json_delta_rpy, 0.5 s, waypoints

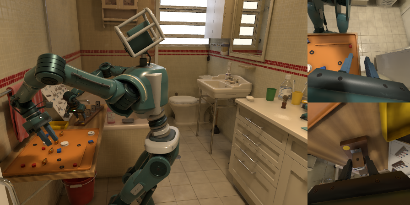R 512 -165 56, 5 -57 -82, 100 9 0, 39. L 344 341 153, -53 -4 -85, -7 100 0, 36. Base. Camera -252 1054 590, 20 -93 -30, -98 -21 2

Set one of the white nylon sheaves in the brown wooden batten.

{"right": {"position": {"x": 0.4, "y": -0.3, "z": -5.8}, "rotation": {"roll": 0.2, "pitch": -0.1, "yaw": 0.3}, "grip": 0.48}, "left": {"position": {"x": 1.0, "y": -2.1, "z": -0.7}, "rotation": {"roll": 0.2, "pitch": -0.7, "yaw": -1.0}}, "base": {"forward": 0.0, "left": 0.1, "turn_left": 0.0}}
